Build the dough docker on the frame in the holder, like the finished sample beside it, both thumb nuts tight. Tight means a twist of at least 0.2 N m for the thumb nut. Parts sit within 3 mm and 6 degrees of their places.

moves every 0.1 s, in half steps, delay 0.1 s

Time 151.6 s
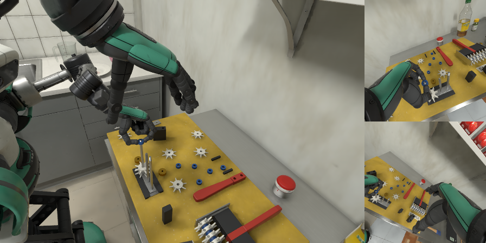C537 R488544318500600500588500548096t515488623i521606624m504606625r487607622l472604602e429544248 L475605361518593467412500452005t518468606i518440608m507456566r490458559l478459554e405579439

L498510501e498498501
L500508500
hold
hold
L497502499
L499516498
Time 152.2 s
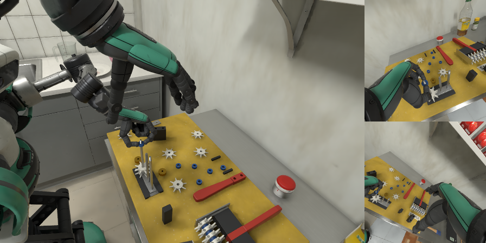C537 R488544318500600500588500548096t515488623i521606624m504606625r487607622l472604602e429544248 L475607361518593467412500452005t518468606i518440608m507456566r490458559l478459554e405580439

L500534500
L500558500
L498574501
L498576501e499532507
L498566501e498524505
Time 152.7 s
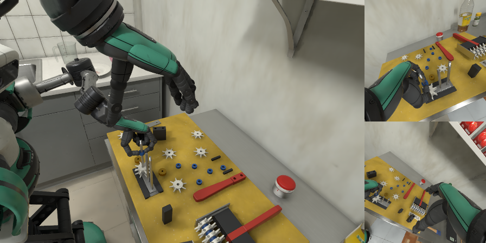C537 R488544318500600500588500548096t515488623i521606624m504606625r487607622l472604602e429544248 L475618361518593467412500452005t518468606i518440608m507456566r490458559l478459554e405585440

L498548501
L498534501
L500520500
L500512500
hold
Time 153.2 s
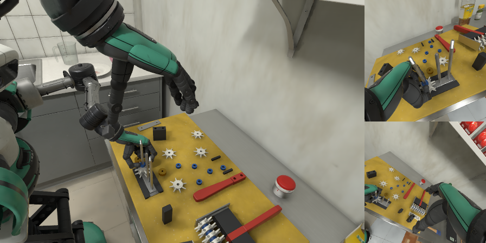C537 R488544318500600500588500548096t515488623i521606624m504606625r487607622l472604602e429544248 L474630361518593467412500452005t518468606i518440608m507456566r490458559l478459554e405590441

hold
hold
L500500500t500499500i501502499
Lt499500500i500501500
Lt500501500i500499500
L498498501t500502500i499498500
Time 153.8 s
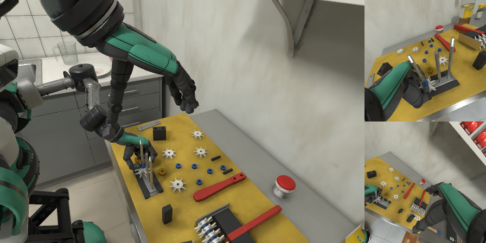C537 R488544318500600500588500548096t515488623i521606624m504606625r487607622l472604602e429544248 L475631361518593467412500452006t518468607i519439609m507456566r490458559l478459554e405591441

L497488499t500503500i499498500
L496476502t500500499i500500499
L485476523500504500500t500505500i500494499m500500503r500500502l500500502
L472484550500510500500t499510501i499489499m500500505r500501504
L461490573500524500500t497512501i498486500m500500506r500501505e417504571
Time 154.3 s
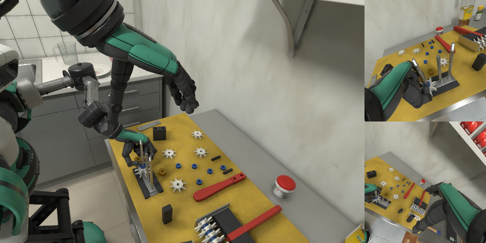C537 R488544318500600500588500548096t515488623i521606624m504606625r487607622l472604602e429544248 L473627363518593467412500453010t518472606i518436608m507456567r490459560l478459554e403590443

L455490588498540501500t498508500r500501503l500500502e391508577
L449492595499552503500m500500503r500500502
L444498598501560502500r500500502
L444504598500564500500l500500501
L445512595498564501500l501502502
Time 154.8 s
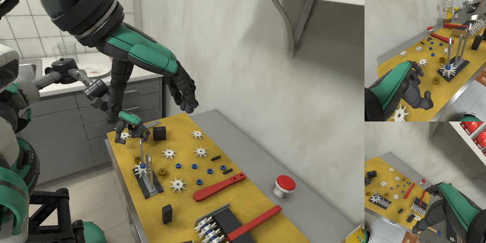C537 R488544318500600500588500548096t515488623i521606624m504606625r487607622l472604602e429545248 L461625385504593464401500488029t516483607i516422608m507456574r490460565l478459557e375593461

L451518590497556499500
L457522580497546499500l500501501
L467524559500532500500l500500501
L476520541501520502500
L487514522501510502500
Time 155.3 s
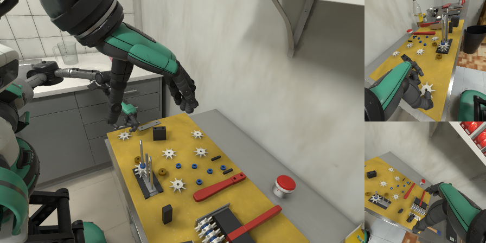C537 R488544318500600500588500548096t515488623i521606624m504606625r487607622l472604602e429545248 L448630406489593465405501532029t516484607i516422608m507456574r490460566l478461559e354599465

L494510510499506503500
L497504504e498494501
L499500503500500500500
hold
hold
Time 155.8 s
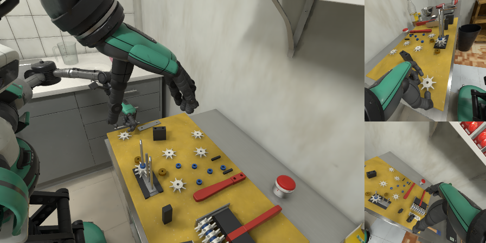C537 R488544318500600500588500548096t515488623i521606624m504606625r487607622l472604602e429545248 L446632410486593465407500537029t516484607i516422608m507456574r490460566l479461560e352599465

L507520487
L514538479
L512536483
L504524494t501498500i501503500
L500514500t501495500i501505500
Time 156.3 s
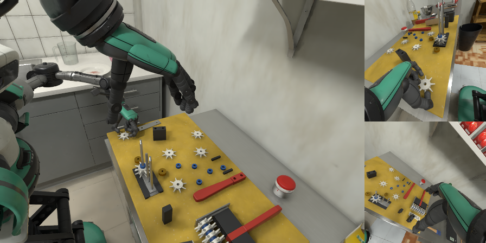C537 R488544318500600500588500548096t515488623i521606624m504606625r487607622l472604602e429545248 L448638407486593465407500537029t516484607i516422608m507456574r490460566l479461560e354601465

L498508501i501505500
L498504501t500496500i500505500
L498504501500502500500i500505500
L500504500500500500500t500498500i500505500
Lt500498500i501505500
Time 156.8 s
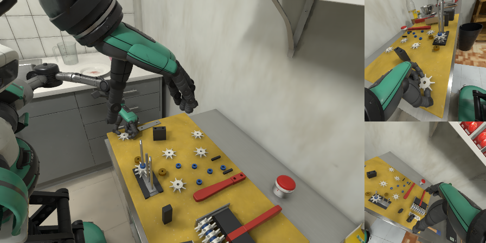C537 R488544318500600500588500548096t515488623i521606624m504606625r487607622l472604602e429545248 L447640407486593465407500538021t517479606i517430608m507456574r490460566l479461560e354601465

Lt499501500i500501500
L500502500500502500500t499498499i500503498m500500499r500500499l500500498
L498502501500500500500t500494498i501505497m500500497r500500497l501500497
Li501506497
L500502500t500493499i501508498m500500497r500500497l501499497
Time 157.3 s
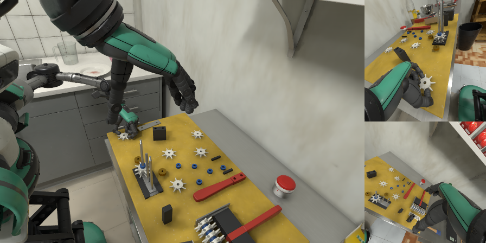C537 R488544318500600500588500548096t515488623i521606624m504606625r487607622l472604602e429545248 L448640407486593465407500537018t517478606i517433607m507456573r490460565l479461558e354601465

L500500500500502500500t500493499m500500497r500500497
L500494500m500500497r500500497l500500498
L502484499500500500500t500493498i502509497m500500497r500500497l500500498
L504460494500498500500i501508498m500500497r500500497l500500498
L504436487500496500500t500496498i501504499m500500497l500499498
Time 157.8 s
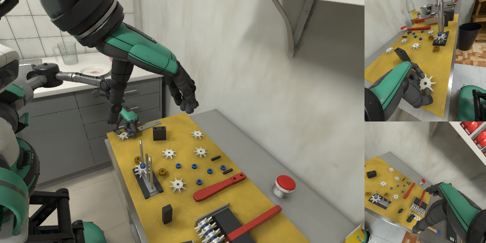C537 R488544318500600500588500548096t515488623i521606624m504606625r487607622l472604602e429545248 L448638407486593466407500538015t517475607i518435607m507456568r490460560l479460554e354601465

L513418473503492501500t499497499m500500497r499499498
L524412459505486502500m500499498l500499499e549462495
L534412443506482504500m500499500r500498500e566450489
L540414428506478504500t500497498i500506498m500499500r500498499
L546422418507476505500t500498498i500505498
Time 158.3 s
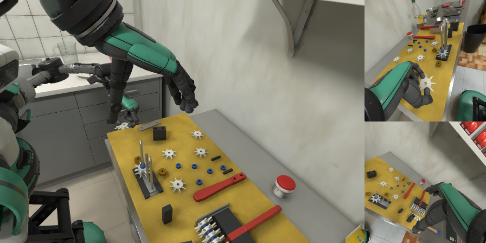C537 R488544318500600500588500548096t515488623i521606624m504606625r487607622l472604602e429544248 L452618399488594467404497528015t517475607i518434608m507455564r490459558l478459552e364593464

L551430414509476504500
L555440410509476504500m500501501r500500501
L553450406506478504500e591436436
L548462409506480504500i501506498e578442432
L544472418505484502500t500497498m500499499r500500499e566452431
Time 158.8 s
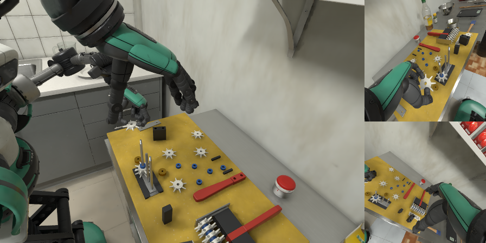C537 R488544318500600500588500548096t515488623i521606624m504606625r487607622l472604602e429544248 L466601376490595471401491507015t518475607i517434608m507456565r490458558l478459552e390577452

L533486436503488501500m500499498l500500499
L521500458i501507497
L513504478500496500500t499498498i501506497r500499499
L507506492t499499499i501505498
Lm500500501r500500501l501500501
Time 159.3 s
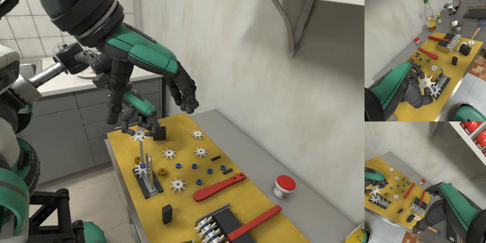C537 R488544318500600500588500548096t515488623i521606624m504606625r487607622l472604602e429545249 L474598361490596473401489498015t518474607i517434608m507455563r490457557l478459551e401570439

L500500500499500498500
hold
hold
hold
L500502500
L503506501
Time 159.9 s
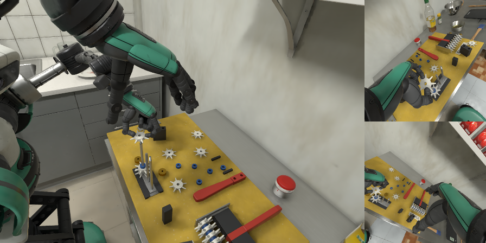C537 R488544318500600500588500548096t515488623i521606624m504606625r487607622l472604602e429545249 L474599361491596473401490497015t517475607i518435608m507455564r490457558l479459552e402570439

L503508501
L500510500
L497512499
L498512501
L500512500
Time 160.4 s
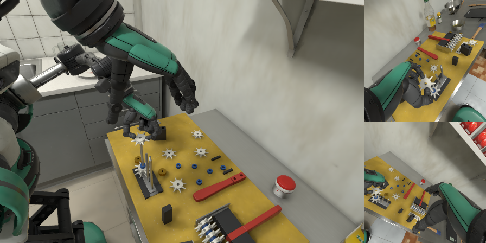C537 R488544318500600500588500548096t515488623i521606624m504606625r487607622l472604602e429545249 L474601361491596473401490497015t517475607i518435608m507455564r490457558l479459552e402572439

L500512500
L500512500
L501510502
L500510500
L498512501
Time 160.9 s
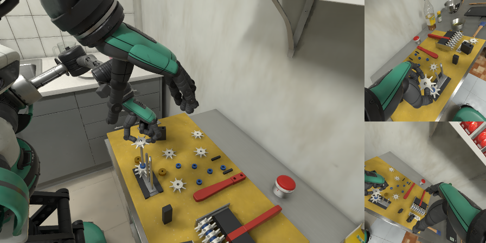C537 R488544318500600500588500548096t515488623i521606624m504606625r487607622l472604602e429545249 L475604361491596473401490497015t517475607i518435608m507455564r490457558l479459552e402573440

L498512501m500501501
L500508500
L500504500
hold
hold
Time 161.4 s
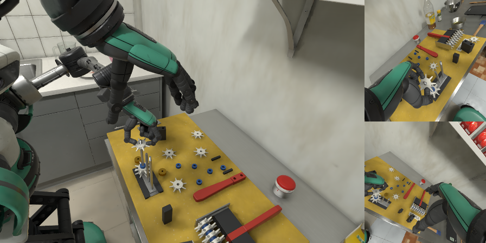C537 R488544318500600500588500548096t515488623i521606624m504606625r487607622l472604602e429545249 L475607361491596473401490497015t517475607i518435608m507456565r490457558l479459552e402574440

L497514499
L497534499500498500500
L497558499500496500500e500512504
L496572497500494500500e501520506
L497564499t500498499i501505498e503524505
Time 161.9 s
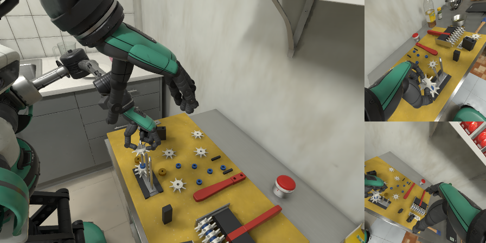C537 R488544318500600500588500548096t515488623i521606624m504606625r487607622l472604602e429545248 L474614361491596473401490496015t517475607i518435608m507456565r490457558l479459552e402576441

L500552500500496500500t500497498i501506497m500499499e505522502
L502538499t500496498i501507497r499500499e503512501
L499532498500498500500t500498499i501505498
L499520498
L500514500
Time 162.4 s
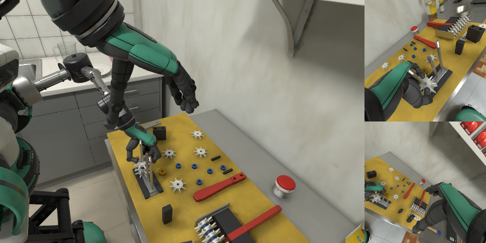C537 R488544318500600500588500548096t515488623i521606624m504606625r487607622l472604602e429544248 L474627361492596473401490493015t517475607i518434608m507455564r490457557l479459552e403581442

hold
Lt500498498
Lt500497498i501507497
Lt500496498m500500499l500500499
Lt500498499i500505498
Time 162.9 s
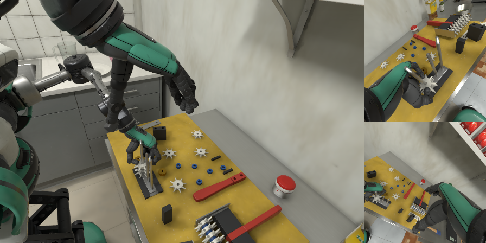C537 R488544318500600500588500548096t515488623i521606624m504606625r487607622l472604602e429544248 L474628361492596473401490493015t518475607i518434608m507455564r489457557l479459552e403582442

L500500500500498500500t500499499i500502499l500499500
Lt500501500i500499500m500500501l500500501
L498500501500500500500
L500496500500502500500t499503500i500498500
L500486500t499503500i500497500
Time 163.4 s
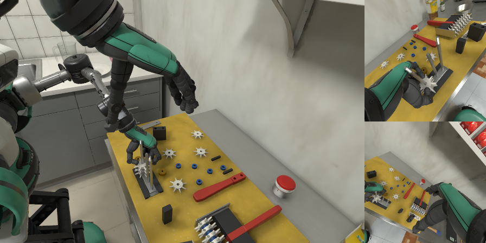C537 R488544318500600500588500548096t515488623i521606624m504606625r487607622l472604602e429544248 L474628361492596473401490492016t518475607i518433608m507455564r489457557l478459552e403582442

L504476503t499506500i499493500m500500501r500501502l501500501
L521478519t499506500i499491500m500501505r501502503l500500503
L541486533500498500500m500500506r501502504l501502505
L565496535500496500500m500500506r500502504l500501503
L582504530499492498500t500496499i500504499m500501505r500500506l501501504e524510477
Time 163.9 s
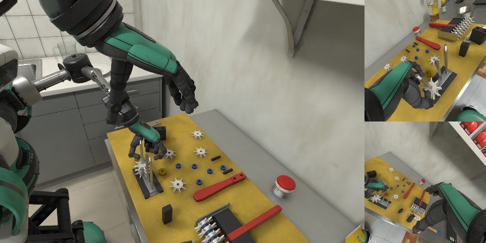C537 R488544318500600500588500548096t515488623i521606624m504606625r487607622l472604602e429544248 L479624365492596473401490492028t516483607i517424608m507456569r490459560l478460555e403581442

L597510523496476491500t501494500i500505500e530506467
L600514517491460487500i500505500e534506461
L593518511490454485500i500504500r500500501l500500501e533508459
L582524508493456486500t500499500
L563524504495466487500i500502500
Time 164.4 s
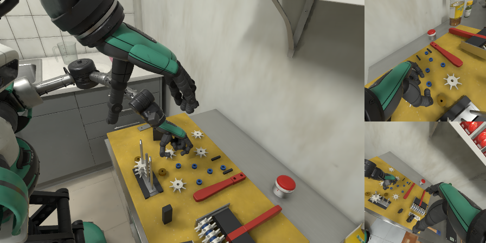C537 R488544318500600500588500548096t515488623i521606624m504606625r487607622l472604602e429544248 L503627370505594467405495469020t517477607i517429608m507457574r490460566l479461559e410584433

L541522502497478490500t499501500
L521518501499488494500t500497499i501505499m500500499r500500499l500500499
L508512498t500498500i500500499m500500501r499500500l501500500
Li500499500
hold
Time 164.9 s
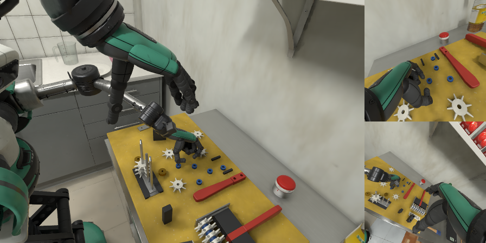C537 R488544318500600500588500548096t515488623i521606624m504606625r487607622l472604602e429544248 L513632371517593467412500453015t517475606i517433607m507457573r490460566l479461559e415587427

L500500500500498500500
L500500500r501500500
hold
hold
hold
L516518496
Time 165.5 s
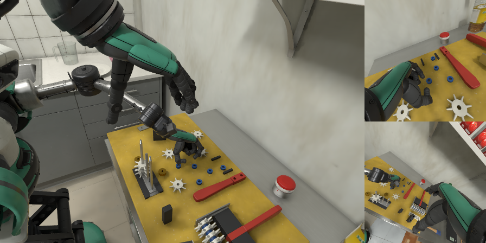C537 R488544318500600500588500548096t515488623i521606624m504606625r487607622l472604602e429544248 L514633371518593467412500452016t517475607i517431608m507457575r490460566l479461560e415587427

L531536495
L527536495
L510522497t501497499i500503500
L502512499t501495499i500505500
L497508499499502498500t501495500
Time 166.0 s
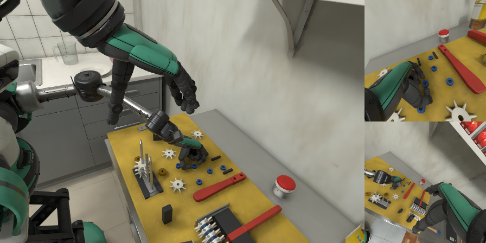C537 R489545318500600500588500548096t515488623i521606624m504606625r487607622l472604602e429544248 L518639370517593467412500452015t517475607i517432608m507457575r490460566l479461560e417591423

L497506499500500500500i500505500
Li501505500
Lt500499500i501505500
Lt499502500i500501500
Lt500499499i500501499m500500498r500500498l500500499
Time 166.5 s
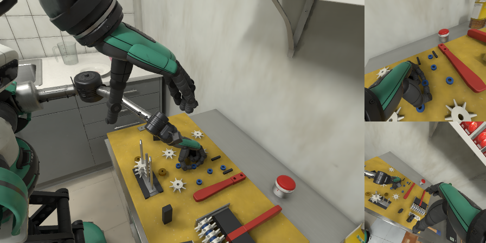C537 R488544318500600500588500548096t515488623i521606624m504606625r487607622l472604602e429544248 L518640370518593467412500452007t518470606i518439608m507457575r490460566l479461560e417591423

Lt500496498i500503498m500500497r500500497l500500497
L500502500t500495498m500500497
L500500500500502500500t500494498i501506498m500500497r500500497l501500497
L500494500m500500497r500500497
L500482500500500500500t500496499i501506498m500500497l500500498e496486502
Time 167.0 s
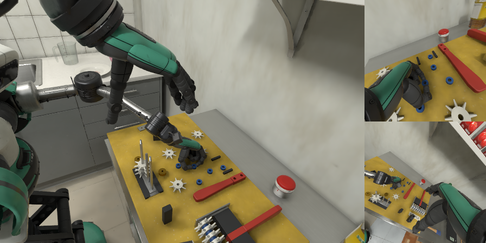C537 R488544318500600500588500548096t515488623i521606624m504606625r487607622l472604602e429544248 L518640370518593467412500452006t518468606i518439607m507457571r491460563l479461556e417591423

L490456498t500498499i501504498m500500497r499500497l500500498e494470505
L475428495t500499499m500500497
L458410492t499499499i500503499m500499498r500499499l500499499
L445404488
L434402484t499498499i501504498r500498499e474446524
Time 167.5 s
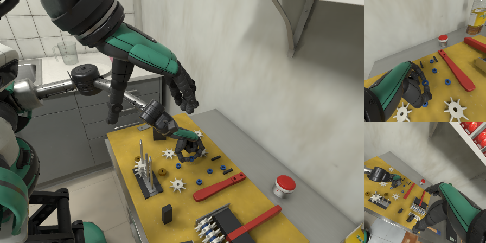C537 R488544318500600500588500548096t515488623i521606624m504606625r487607622l472604602e429544248 L513627369518593467412500452006t519468606i518439608m507456566r490460559l479460554e415584426

L423404481t500497499i501505498m500500499l500499499e468440525
L409410479t500497498i501506497m500500498r499499498
L397420478t500496498l500499498
L398440480t500495498i501507497m500499498r500499498
L406462482
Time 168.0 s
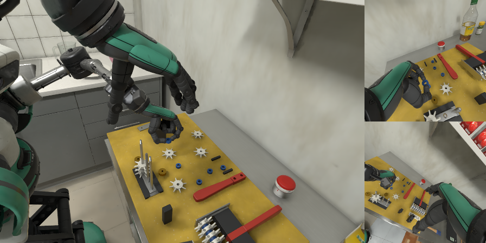C537 R488544318500600500588500548096t515488623i521606624m504606625r487607622l472604602e429545248 L492603364519593467412501452006t518468606i518439608m507456564r490458557l478459552e406571433

L428486487e477482516
L451500491
L470508495
L483506497t499497498i501505497
L493502499t499499499i500503498m500501501
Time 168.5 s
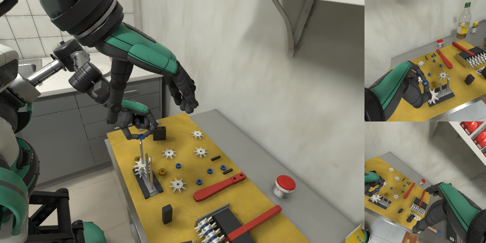C537 R488544318500600500588500548096t515488623i521606624m504606625r487607622l472604602e429544248 L475599361518593467412500452006t518468606i518440608m507455563r490457556l478458551e401567438

L497500499m500501502r500501501l500501501
Li501503498m500501502r500501502l501501502
Lm500500502
hold
hold
